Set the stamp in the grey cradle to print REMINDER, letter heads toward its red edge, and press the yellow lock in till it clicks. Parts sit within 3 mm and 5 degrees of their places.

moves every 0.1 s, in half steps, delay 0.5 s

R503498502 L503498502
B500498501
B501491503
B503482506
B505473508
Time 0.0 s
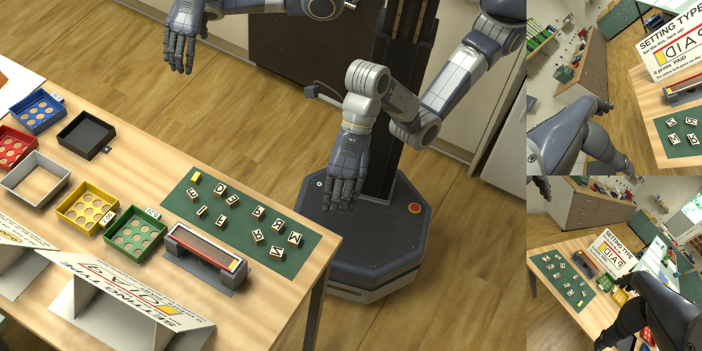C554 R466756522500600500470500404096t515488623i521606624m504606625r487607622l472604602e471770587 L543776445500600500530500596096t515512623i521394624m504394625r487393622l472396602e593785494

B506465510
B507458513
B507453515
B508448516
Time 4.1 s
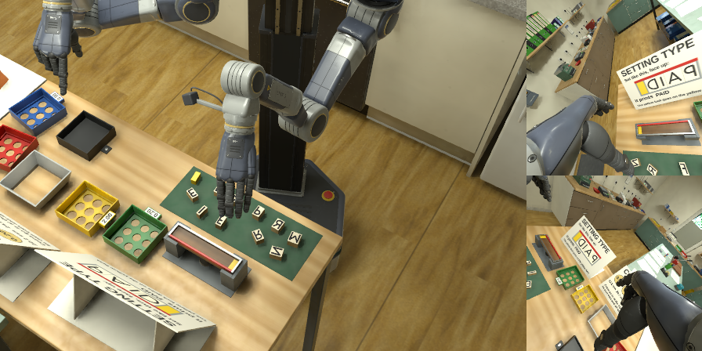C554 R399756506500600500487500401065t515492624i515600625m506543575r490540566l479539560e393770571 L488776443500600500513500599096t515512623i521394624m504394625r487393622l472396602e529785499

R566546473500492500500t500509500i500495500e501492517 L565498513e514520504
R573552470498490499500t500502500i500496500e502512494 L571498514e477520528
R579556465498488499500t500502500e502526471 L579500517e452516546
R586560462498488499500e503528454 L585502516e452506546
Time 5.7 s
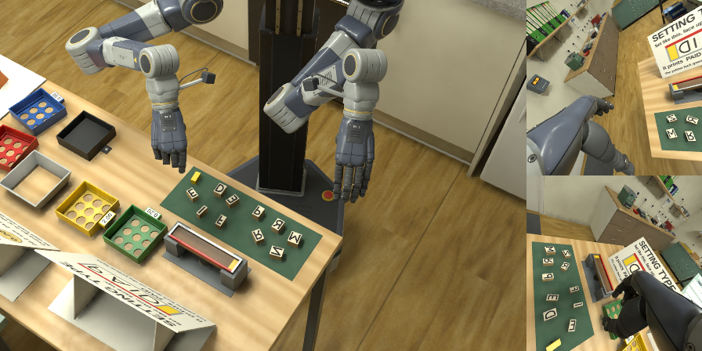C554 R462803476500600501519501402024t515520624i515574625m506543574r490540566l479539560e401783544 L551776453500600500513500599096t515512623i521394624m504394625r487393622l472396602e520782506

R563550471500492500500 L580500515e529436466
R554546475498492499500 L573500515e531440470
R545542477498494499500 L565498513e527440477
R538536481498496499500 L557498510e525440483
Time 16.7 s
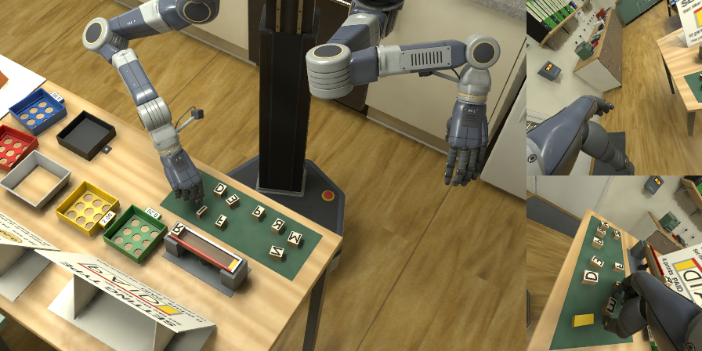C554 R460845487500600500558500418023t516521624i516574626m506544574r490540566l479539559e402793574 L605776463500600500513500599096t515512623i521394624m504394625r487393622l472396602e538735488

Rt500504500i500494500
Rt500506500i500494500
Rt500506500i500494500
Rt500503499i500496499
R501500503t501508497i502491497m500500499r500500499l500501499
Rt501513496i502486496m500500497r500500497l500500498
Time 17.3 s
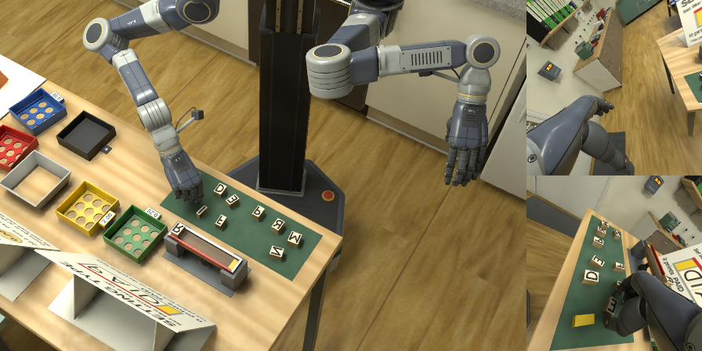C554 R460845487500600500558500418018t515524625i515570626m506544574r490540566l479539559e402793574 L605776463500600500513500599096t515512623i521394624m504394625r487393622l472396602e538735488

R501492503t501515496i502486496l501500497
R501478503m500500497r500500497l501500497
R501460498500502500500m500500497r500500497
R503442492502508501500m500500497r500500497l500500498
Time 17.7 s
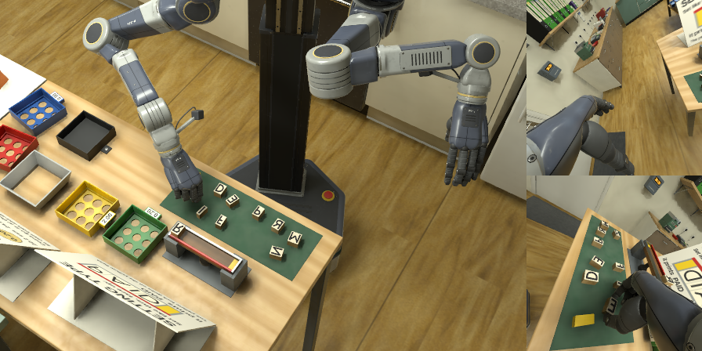C554 R460845487500600500558500418015t515525625i515567626m506544574r490540566l479539559e402793574 L605776463500600500513500599096t515512623i521394624m504394625r487393622l472396602e538735488

R507432478503518502500m500500497r500500497l500500498e488484455
R506430461503534502500e492484431
R506438442505550503500m500500497r500501497l500501498
R505452428505562503500
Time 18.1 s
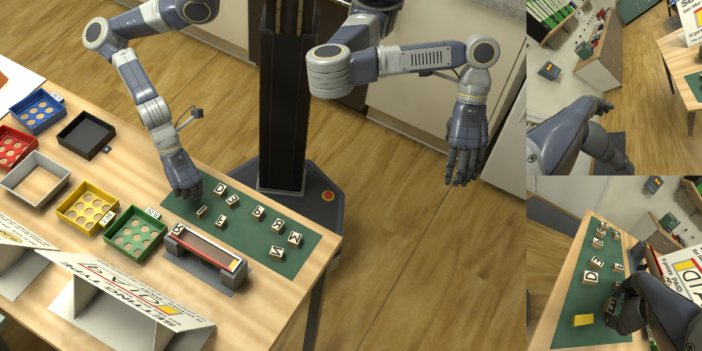C554 R459842487500600500557500418014t515526624i515566625m506544570r490540562l479539556e401791573 L605776463500600500513500599096t515512623i521394624m504394625r487393622l472396602e538735488

R505468418506570502500m500500497
R502482414506572502500m500501498r499501499l500501499e537488381
R499492419506570502500e542484392
R498496428504566500500e547486407
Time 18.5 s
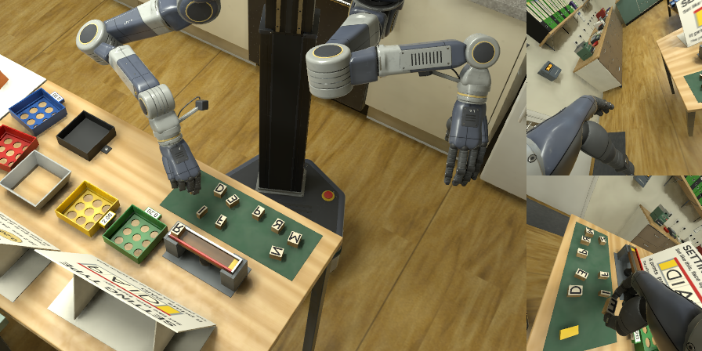C554 R460828481499600503540503409014t515526624i515566625m506544567r490540559l479539553e400788559 L605776463500600500513500599096t515512623i521394624m504394625r487393622l472396602e538736488

R500498441506556499500t502515496m500501499r500501499l500501499e545488425
R502500452503544499500
R501500465500532500500
R501500479500518500500
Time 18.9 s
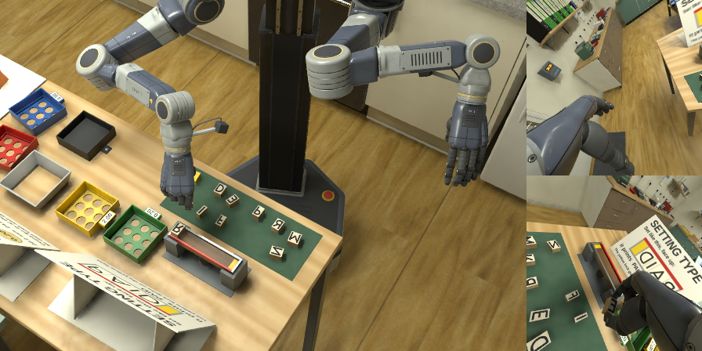C554 R461821462501600508489508401014t515526624i515566625m507544564r490541557l478541552e407786534 L605776463500600500513500599096t515512623i521394624m504394625r487393622l472396602e538735488

R499500490500510500500
R499500497
hold
hold
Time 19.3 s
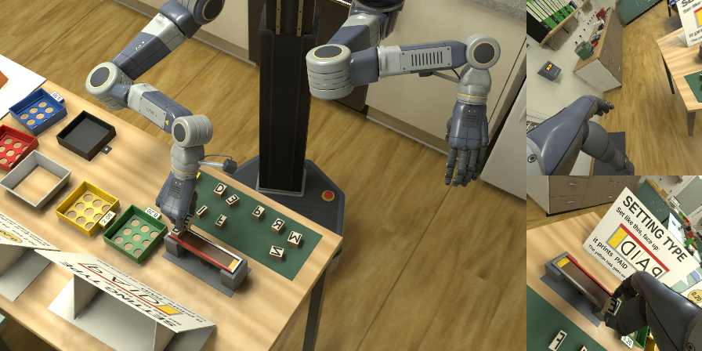C554 R461821449506599510452512413014t515526624i515566625m507546563r490542556l478542551e416785521 L605776463500600500513500599096t515512623i521394624m504394625r487393622l472396602e538735488

R497510501
R496520500
R496522502
R497518501
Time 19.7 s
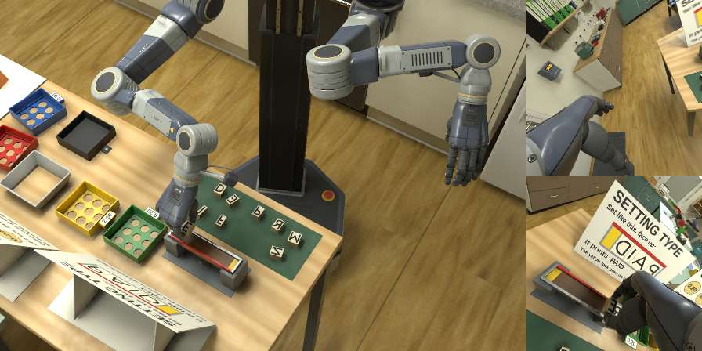C554 R461822447506599510446512417014t515526624i515566625m507546563r490542556l478542551e418784519 L605776463500600500513500599096t515512623i521394624m504394625r487393622l472396602e539735488

R496510500
R496504500
R495502504495500504500
R497504508491500506500
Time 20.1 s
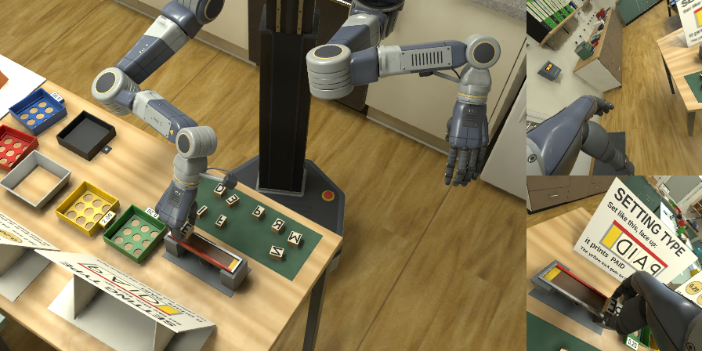C554 R460825447506599510447512416014t515526624i515566625m507546563r490542556l478542551e418786520 L605776463500600500513500599096t515512623i521394624m504394625r487393622l472396602e539735488

R500506512487500509500e493504512
R499504513486500508500
R499502509491500504500
R501500506
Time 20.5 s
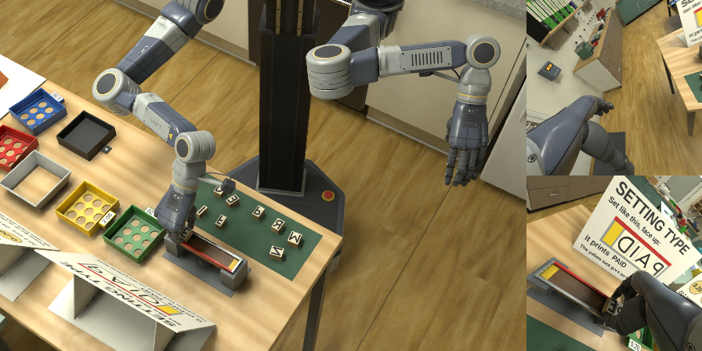C554 R459827446506599510446511416014t515526624i515566625m507546563r490542556l478542551e417787521 L605776463500600500513500599096t515512623i521394624m504394625r487393622l472396602e539735488

hold
Rt501513497i502485496r500501500
Rt501510498i502489497
R501502503t500503499i500496499
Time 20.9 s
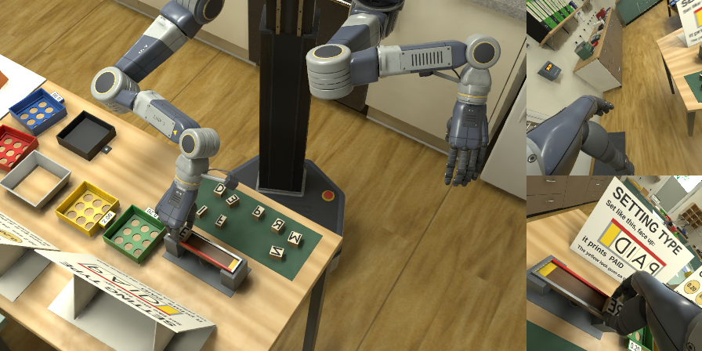C554 R458828448500600500446501416014t515527624i515567625m507546563r490542556l478542551e416788524 L605776463500600500513500599096t515512623i521394624m504394625r487393622l472396602e538735488

Rt500499500i500501500r500499500
R502500501t500498500i500502500
Rt500497500i500503500
R501498503t500496500i500504500
R499494502t500496500i500506500m500499505r500499504l500499504
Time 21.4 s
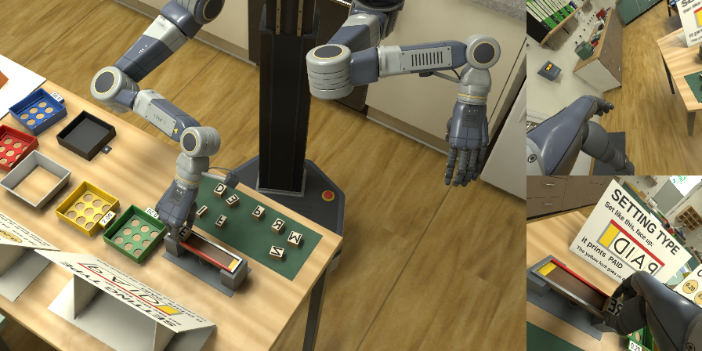C554 R458828448500600500446500416014t516527624i515567625m507546563r490543556l478542551e416788524 L605776463500600500513500599096t515512623i521394624m504394625r487393622l472396602e538735488

R499486502m500499506l500499503
R502478501499500502500t500498500i500502500m500500506r500499507l501498505
R503474502m500500506l500500503
R510474504i500499500m500499505r500500504l500501503
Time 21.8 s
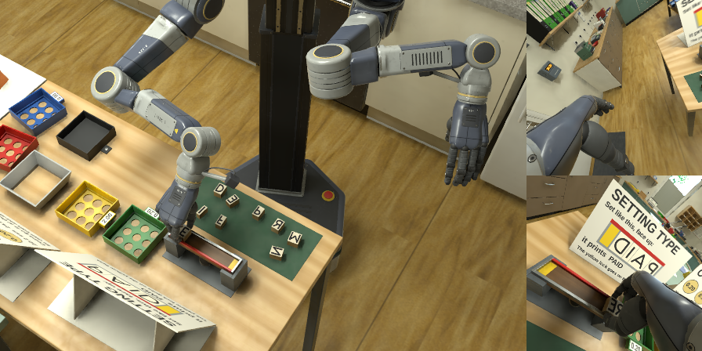C554 R459828448500600500446500416019t515524624i515569625m507546563r490542556l478542551e416788524 L605776463500600500513500599096t515512623i521394624m504394625r487393622l472396602e538735488

R532482506500498500500m500499504r500500502l500500502
R554490508500496500500r500500502e523492472
R579496510500494500500e537492460
R600498511500492500500l500500501e553496450
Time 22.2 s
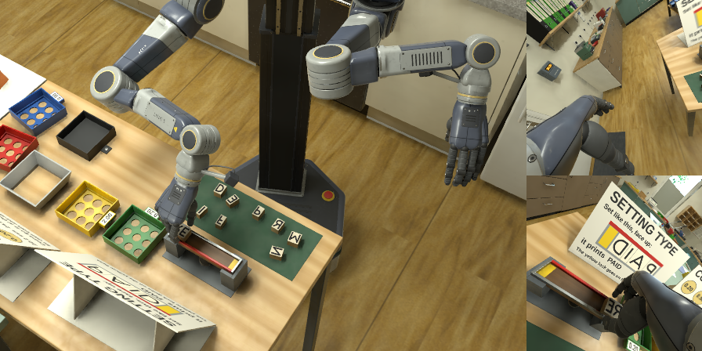C554 R459825448500600500446500416024t515521624i515575625m507545569r490540562l478540555e416787523 L605776463500600500513500599096t515512623i521394624m504394625r487393622l472396602e538735488

R615498513500492500500e567498446
R622496516500492500500l501500501e579496446
R625502515500490500500e588496451
R621510515500490500500l501499501e589498459
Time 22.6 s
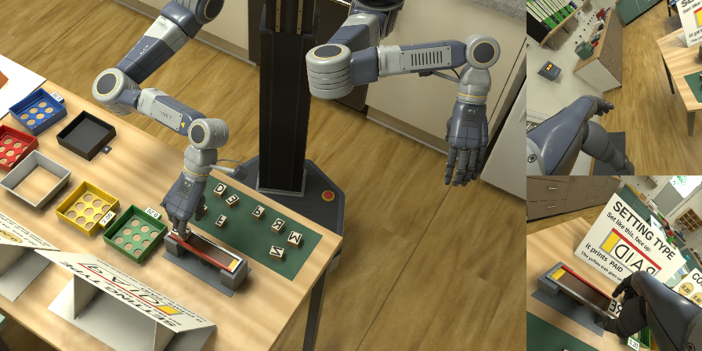C554 R467822449500600500448500415023t515520624i515574625m507544574r490540565l478540558e421785517 L605776463500600500513500599096t515512623i521394624m504394625r487393622l472396602e538735488

R610522513500492500500e585502471
R595534510500494500500e576506481
R579544510498494499500e562512492
R561546508499494497500e549514498
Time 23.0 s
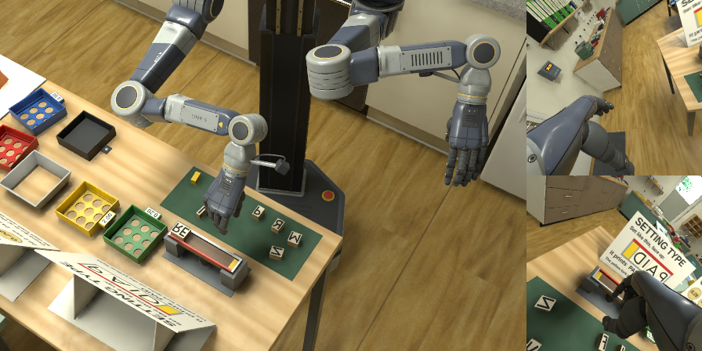C554 R493822452500600500453500411023t515520624i515574625m507544574r490540566l479540559e437785506 L605776463500600500513500599096t515512623i521394624m504394625r487393622l472396602e538735488

R541542507
R522536507
R510526504498498499500
R503516502
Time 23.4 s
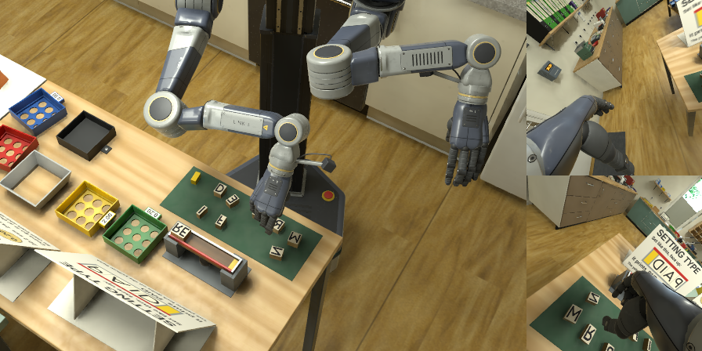C554 R516828454499600500459500409023t515520624i515574625m507544574r490540566l479539560e455786501 L606776463500600500513500599096t515512623i521394624m504394625r487393622l472396602e538735488

R501508503
hold
hold
hold
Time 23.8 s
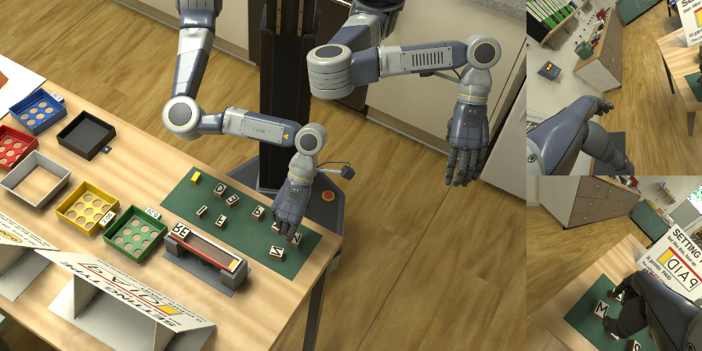C554 R525837455500600501461500408023t515520624i515574625m507544574r490540566l479539560e460789502 L606776463500600500513500599096t515512623i521394624m504394625r487393622l472396602e538735488

hold
hold
R497498501
hold
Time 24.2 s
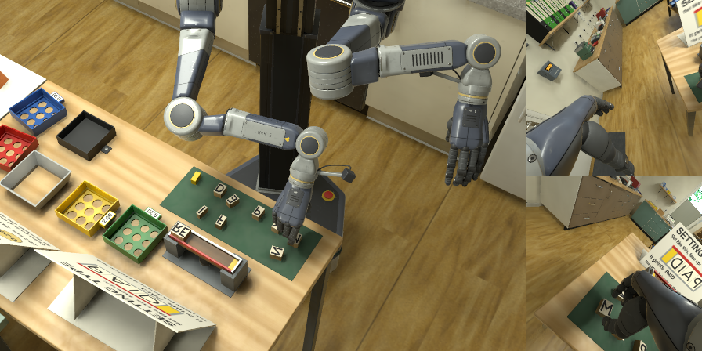C554 R525839455500600500461500408023t515520624i515574625m507544574r490540566l479539560e460790502 L605776463500600500513500599096t515512623i521394624m504394625r487393622l472396602e539735488

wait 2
R496512502
R496524502500502500500
R499528502
R501526503
R501516503
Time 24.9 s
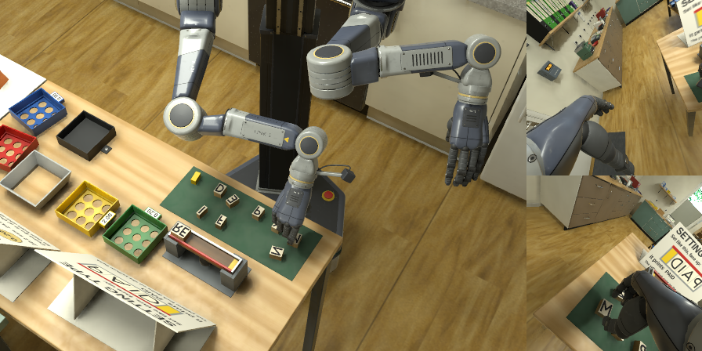C554 R525838454500600500461500408023t515520624i515574625m507544574r490540566l479539560e460790502 L605776463500600500513500599096t515512623i521394624m504394625r487393622l472396602e539735488

hold
hold
R498498503
Rt500503500i500496500
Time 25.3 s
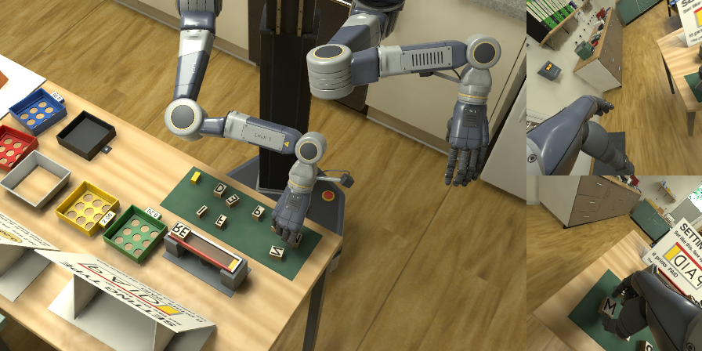C554 R525844454500600500460500408023t515520624i515574625m507544574r490540566l479539560e460792504 L605776463500600500513500599096t515512623i521394624m504394625r487393622l472396602e539735488

Rt500504500i500495500
Ri500495500
Rt500503500i500495500
Rt500503500i500495500
Rt500503500i500495500
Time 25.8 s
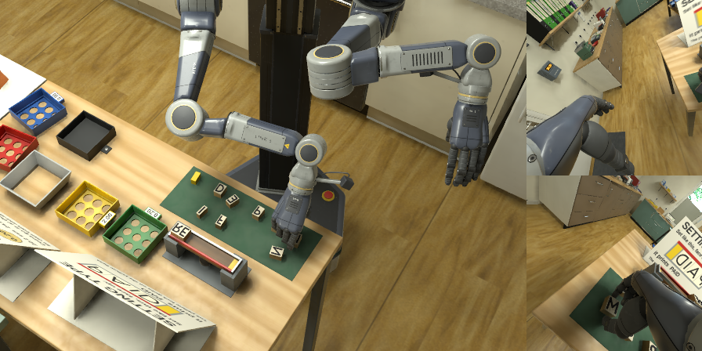C554 R525845455500600500460500408023t515520624i515574625m507544574r490540566l479539560e460792504 L605776463500600500513500599096t515512623i521394624m504394625r487393622l472396602e539735488

Rt500502500i500497499
Rt500507499i501492498m500500498r500500498l500500498
Rt501513497i502487496m500500497r500500497
Rt501514496i502487496m500500497r500500497l501500497
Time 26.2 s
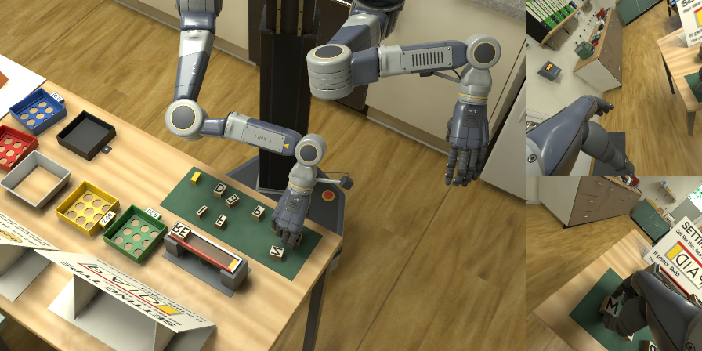C554 R525845455500600500460500408016t515524624i515568626m507544574r490540566l479539560e460792504 L605776463500600500513500599096t515512623i521394624m504394625r487393622l472396602e539735488

R499498502t501515496i502486496m500500497r500500497
R499486502m500500497r500500497l501500497
R497470501m500500497r500500497e498482489
R491450499m500500497r500500497l500500498
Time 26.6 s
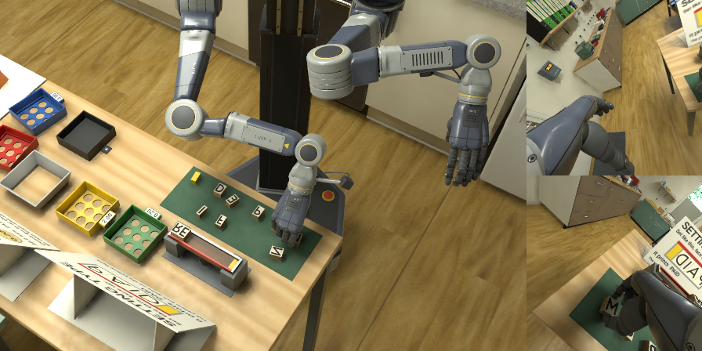C554 R525845455500600500460500408014t515525624i515566625m507544572r490540564l479539558e460792504 L605776463500600500513500599096t515512623i521394624m504394625r487393622l472396602e539735488

R479436496500502500500m500500497r500500497l500500498
R450430492503504499500
R420430488506506499500m500500497r500501498l500501498e439476499
R396444484507508497500e424480509
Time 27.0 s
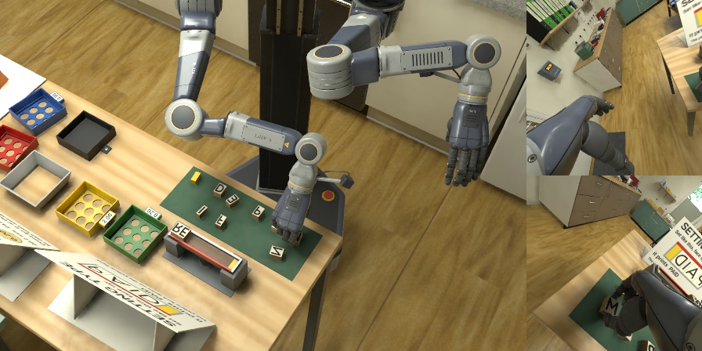C554 R525842455500600500460500408014t515526624i516565625m507544568r490540561l479539555e460791503 L605776463500600500513500599096t515512623i521394624m504394625r487393622l472396602e539735488

R383460483507508497500e416488520
R377478481507510497500m500501499r499501499l500501499e414496531
R374490482507510497500e420498537
R382496485507510497500e430502539
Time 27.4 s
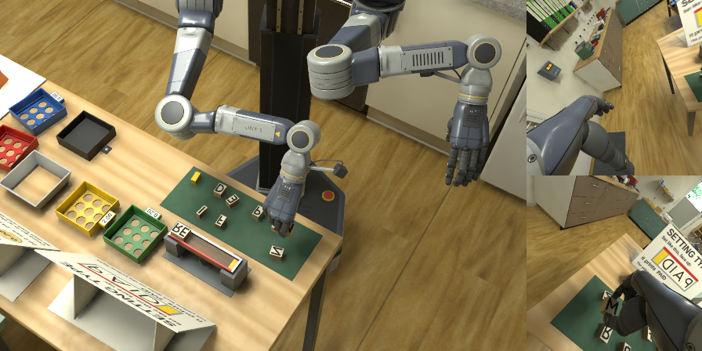C554 R514827452501600502458502409014t515526624i516565625m507544565r491540558l479540553e451786502 L606776463500600500513500599096t515512623i521394624m504394625r487393622l472396602e539735488

R394498485507508497500r500502499l500501500e443502537
R414500486504506498500e459502531
R435498490503506499500e470496521
R458496495
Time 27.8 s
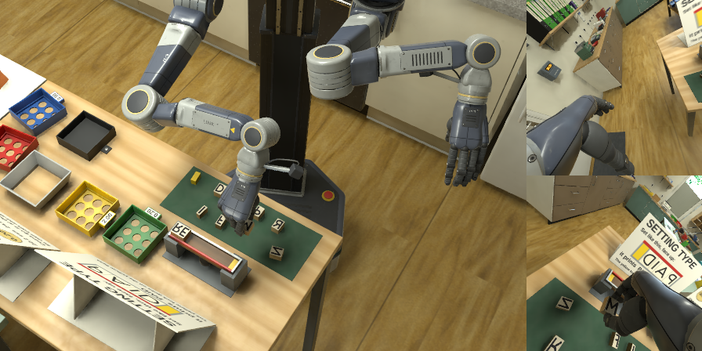C554 R488822448504600507452508413014t515526624i516565625m507545563r490541557l479541551e433784508 L605776463500600500513500599096t515512623i521394624m504394625r487393622l472396602e539735488

R474496496500502500500
R489498498
R498500499
R502500501
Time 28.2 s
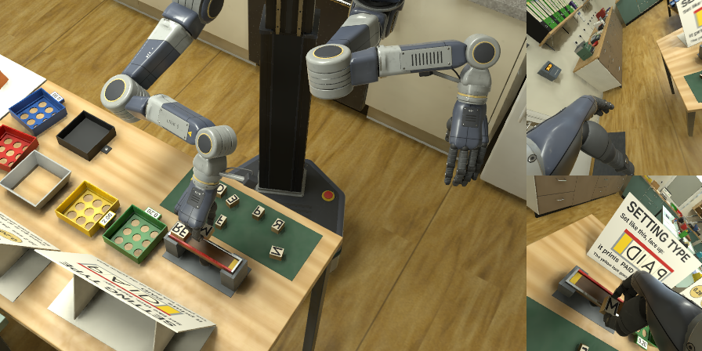C554 R468822445506599510447512416014t515526624i516565625m507545563r490543556l478542551e422785515 L605776463500600500513500599096t515512623i521394624m504394625r487393622l472396602e539735488

hold
hold
hold
hold
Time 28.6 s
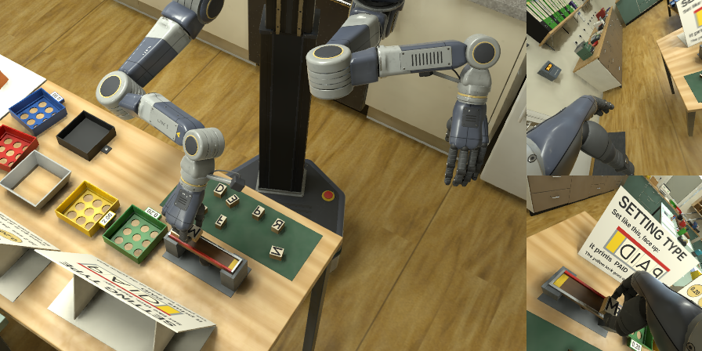C554 R465822444506599510447512416014t515526624i516565625m507545563r490543556l478542551e421784516 L605776463500600500513500599096t515512623i521394624m504394625r487393622l472396602e539735488

R503500502
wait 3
R497508501
R496518500
R497520501
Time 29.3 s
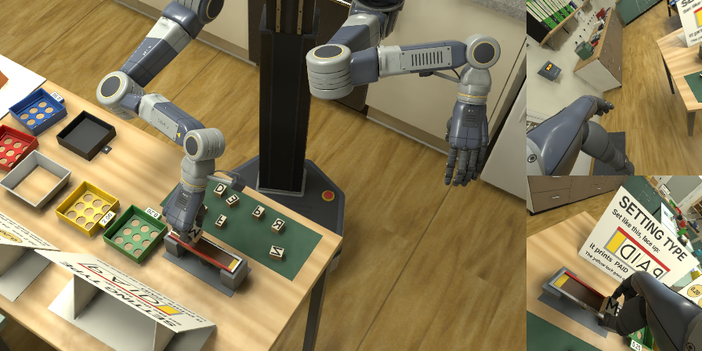C554 R465822444506599510447512416014t515526624i516565625m507545563r490543556l478542551e421784516 L605776463500600500513500599096t515512623i521394624m504394625r487393622l472396602e539735488

R497516501
R496510500
R496504500
R496504502496500502500
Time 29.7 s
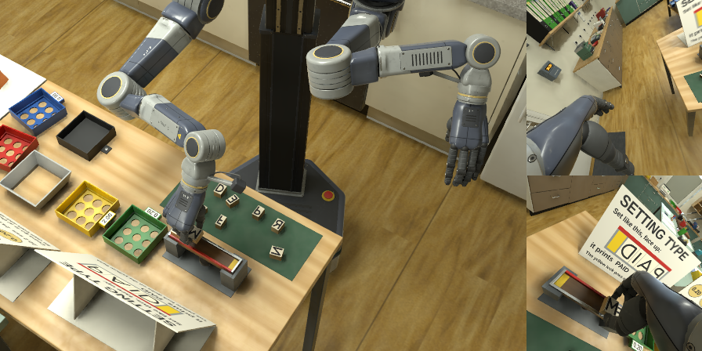C554 R465824444506599511447512416014t515526624i516565625m507545563r490543556l478542551e421785516 L605776463500600500513500599096t515512623i521394624m504394625r487393622l472396602e539735488

R497504508490500505500
R497504512485500509500
R499502513486500510500
R502502508492500505500
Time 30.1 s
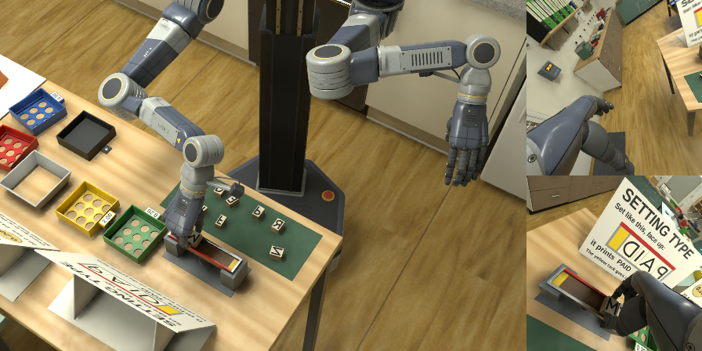C554 R464827443506599510447512416014t515526624i516565625m507545563r490543556l478542551e421787517 L605776463500600500513500599096t515512623i521394624m504394625r487393622l472396602e539735488

hold
hold
R501502503t501511498i501489497
Rt500504499i500496499
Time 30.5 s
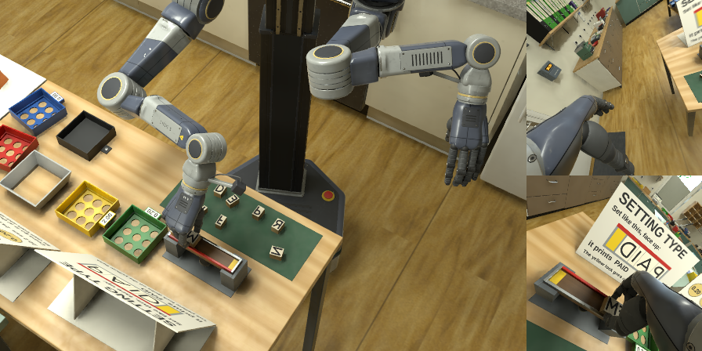C554 R463828445500600501446501416014t515526624i516566625m507545563r490543556l478542551e420789520 L605776463500600500513500599096t515512623i521394624m504394625r487393622l472396602e539735488

Rt500499500i500501500
R501498503t500498500i501502500
Rt500497500i500503500
R499494502t500496500i500504500
